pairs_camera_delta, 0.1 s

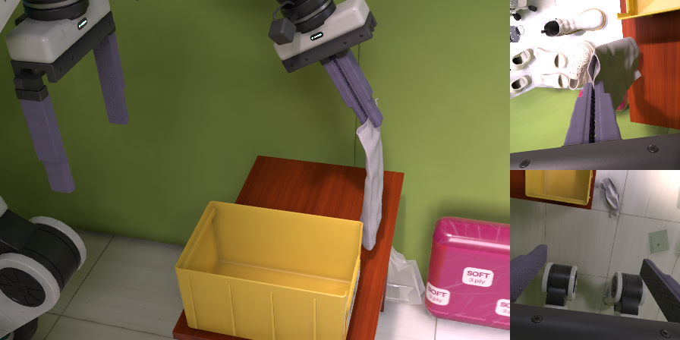R -189 -29 765, 6 80 59, -28 58 -76, 128. L 166 -74 947, 51 76 40, -81 28 52, 3. Camera 1107, -6 -80 -59

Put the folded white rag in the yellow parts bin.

L: position x=+5 y=+10 z=-9 grip=-3
